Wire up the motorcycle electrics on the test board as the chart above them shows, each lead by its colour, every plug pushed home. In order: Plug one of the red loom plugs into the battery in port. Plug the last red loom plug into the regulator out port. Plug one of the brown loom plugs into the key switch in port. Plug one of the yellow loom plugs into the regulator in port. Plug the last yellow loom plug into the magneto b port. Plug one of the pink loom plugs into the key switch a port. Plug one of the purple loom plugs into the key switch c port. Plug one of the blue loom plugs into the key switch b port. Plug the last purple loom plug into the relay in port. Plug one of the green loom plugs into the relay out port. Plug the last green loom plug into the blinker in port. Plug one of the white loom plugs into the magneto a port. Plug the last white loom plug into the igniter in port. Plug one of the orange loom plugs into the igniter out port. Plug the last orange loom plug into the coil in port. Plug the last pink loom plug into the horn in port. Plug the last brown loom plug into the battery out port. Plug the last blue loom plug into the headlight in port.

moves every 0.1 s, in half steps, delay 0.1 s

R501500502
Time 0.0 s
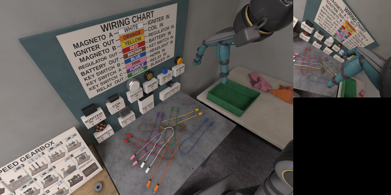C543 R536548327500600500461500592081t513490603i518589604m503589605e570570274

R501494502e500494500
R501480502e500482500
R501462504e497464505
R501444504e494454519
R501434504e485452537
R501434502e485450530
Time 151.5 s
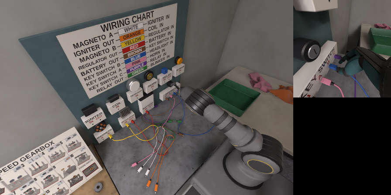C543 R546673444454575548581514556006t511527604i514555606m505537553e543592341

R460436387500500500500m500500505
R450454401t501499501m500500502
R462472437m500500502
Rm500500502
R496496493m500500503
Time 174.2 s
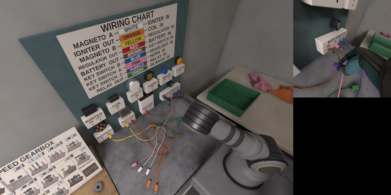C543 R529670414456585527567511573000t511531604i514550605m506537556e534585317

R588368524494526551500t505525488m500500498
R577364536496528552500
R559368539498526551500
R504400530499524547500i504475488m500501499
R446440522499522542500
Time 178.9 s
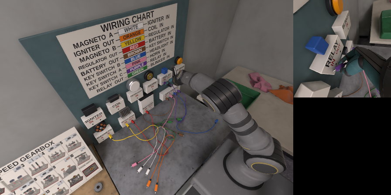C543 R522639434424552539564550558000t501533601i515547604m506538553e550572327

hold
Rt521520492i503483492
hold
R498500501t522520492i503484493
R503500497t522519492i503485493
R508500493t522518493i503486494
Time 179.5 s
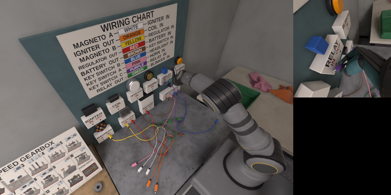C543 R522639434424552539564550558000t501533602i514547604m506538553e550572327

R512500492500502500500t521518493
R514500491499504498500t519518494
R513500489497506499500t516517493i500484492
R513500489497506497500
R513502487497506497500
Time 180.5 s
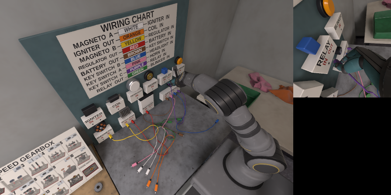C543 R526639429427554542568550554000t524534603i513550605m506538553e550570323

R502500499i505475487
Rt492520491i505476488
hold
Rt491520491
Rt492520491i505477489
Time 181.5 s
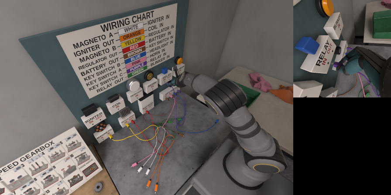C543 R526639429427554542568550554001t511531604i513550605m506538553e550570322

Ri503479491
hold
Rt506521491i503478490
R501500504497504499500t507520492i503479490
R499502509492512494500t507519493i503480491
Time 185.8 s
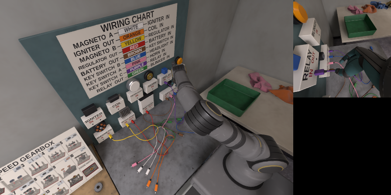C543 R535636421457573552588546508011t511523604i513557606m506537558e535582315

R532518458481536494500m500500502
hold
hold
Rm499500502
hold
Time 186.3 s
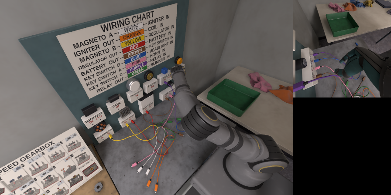C543 R540639414469580551589543486012t512522604i513557606m506537560e533586313

Rt501500501
Rm500500501
Rt501500500
R503502501
hold
hold
R500500500
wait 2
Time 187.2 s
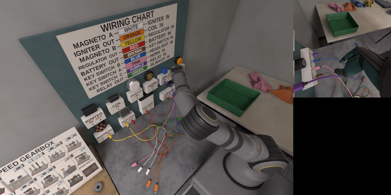C543 R541640414470580551589543486012t513522604i513557606m505537562e533586314

R511512475489522499500t500504500i500495500
R520524451478542499500t501507499i501492498
R524534431468558498500t500501500i500497499
R522538425465564501500t500503499i500495499
R515540424463566504500t501511497i502488497m500500498
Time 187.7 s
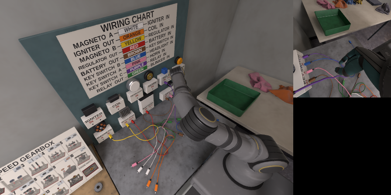C543 R543643408478585549585541467005t513527604i513551604m505537562e532587314

R507538426465566508500t500501500i500500501m500500501
R499538427464566512500t500510497i501492497m500500499
R491536429465566516500t499495502i498507502m500500501
R484536434466568518500
R477534438469566521500i499507502
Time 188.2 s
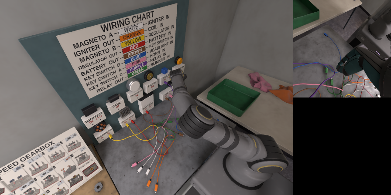C543 R544651393492594534558532425000t513533602i514545603m505537562e532589317

R473534444470566523500
R468532447473566526500e506498517
R464532455476566529500t500499500
R462532460478566530500
R460534467481566532500
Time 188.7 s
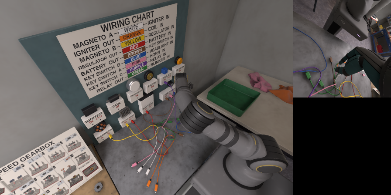C543 R538658381488597519513521403004t513527604i513552605m505537562e533589321

R460536473483566533500
R458538480489566535500
R458540487490566535500
R460546494495564535500e503498503
R466556499498560532500
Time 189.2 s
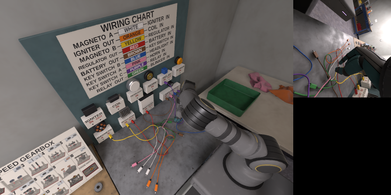C543 R529666375474595518465508407005t513527604i513552605m505537562e535586322

R478570499499542523500
R491578497
R499572498
R502558499
R500534500
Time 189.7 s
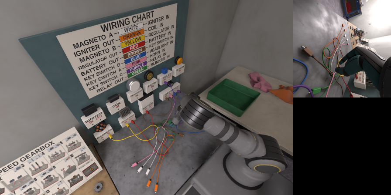C543 R524679375466591525440500420005t513527604i513552605m505537562e534590326

hold
hold
hold
hold
R506504494499510498500
R511508488499518496500
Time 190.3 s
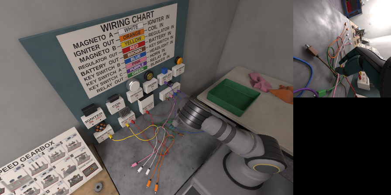C543 R524683375466591525440500420005t513527604i513552605m505537562e534592327

R513510483496528495500
R513512483496532495500e495492478
R511512484494536496500
R511514484494536496500
R510516486494536496500
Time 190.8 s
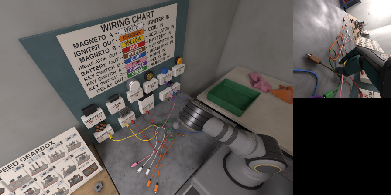C543 R527685372473592528427500431005t513527604i513552605m505537562e533591324

R508518487494532496500
R507524489494526496500
R506528492497518497500
R505530496
R502526499500506500500
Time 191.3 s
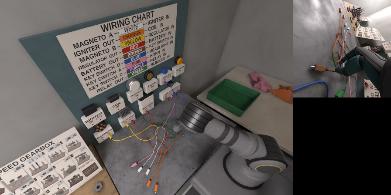C543 R528690369482594530415500448005t513527604i513552605m505537562e533590322

hold
R501508502
hold
hold
R500500500
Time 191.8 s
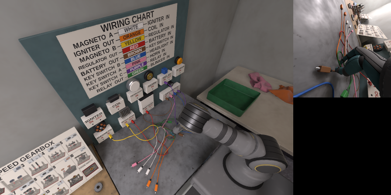C543 R529693369483594530413500450005t513527604i513552605m505537562e532592323

hold
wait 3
R500498500
hold
hold
hold
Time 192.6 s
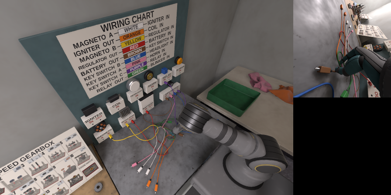C543 R528693369483594530413500450005t513527604i513552605m505537562e532592323

Rt500503500i500498500
Rt500505500i500495500
hold
Rt500505500i501495500
Rt500504500i501495500
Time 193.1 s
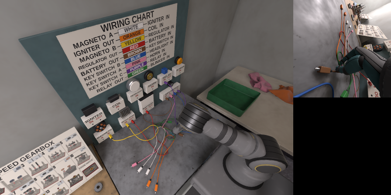C543 R528693369483594530413500450000t513531604i513548605m505537562e532592323

Rt500504500i501495500
Rt500505500i501494499
Rt500506500i501493498
R501498502t500507499
R501488502t501509497i501491497
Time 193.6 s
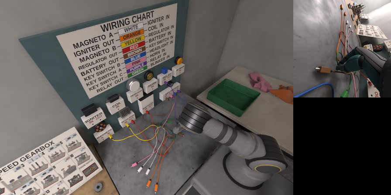C543 R528693369483594530413500450000t513533606i514544606m505537562e532592323

R501478502t502520492i503480492m500500498e502488487
R500462500t504529485i506471484m500500497e506476481
R500452500t504533483i506469482e509470476
R500440500i506470482m500500497
R503432501t504532483
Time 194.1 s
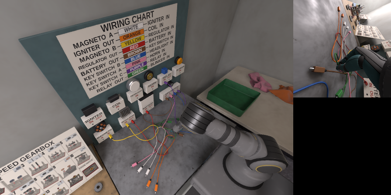C543 R528687369483594530413500450000t513534605i514542605m505537559e533589320

R503428501500498500500m500500497
R503426501503498501500
R502424499505498503500m500500497e527452461
R502424499506498504500
R502424499506496504500m500500498
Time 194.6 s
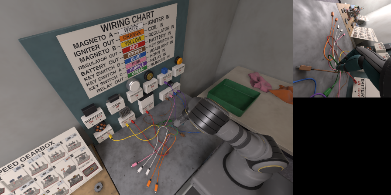C543 R528672369482593532414500449000t513534605i514542605m505537556e538579314

R502424499506496504500m500500498
R502424499506496504500m500501498
R501426497506496504500e535464459
R501430497506496504500
R501438497506496504500
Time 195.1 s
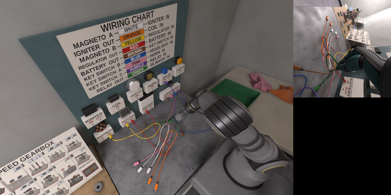C543 R529657368478591535415500447000t513534605i514542605m505538553e545570306

R502448499506498504500
R502458499
R503472501
hold
R501494502
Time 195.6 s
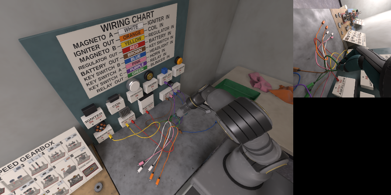C543 R529648368476589538416500446000t513534605i514542605m505538553e549566300

hold
hold
hold
R496486499503496501500
R489472497503492501500
R483456493505488503500
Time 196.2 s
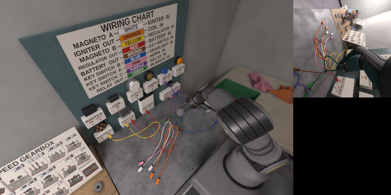C543 R528647368475589538416500446000t513534605i514542605m505538553e550566300

R478448490506484504500
R475438489506480506500
R471432489506474506500
R471428489509470508500
R471426489509468510500
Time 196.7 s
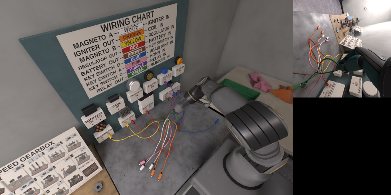C543 R523636366468587538424500435000t513534605i514542605m505538553e552564295

R471426489510466511500
R471426489508466512500
R469426489508464512500
R472426490508464512500
R472428490506464513500
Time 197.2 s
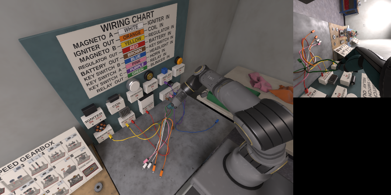C543 R516621363453581534441500419000t513534605i514542605m505538553e556562294

R472430490506464513500
R473434490504468513500
R476440491504472511500
R481448494503476509500
R484460497503482508500
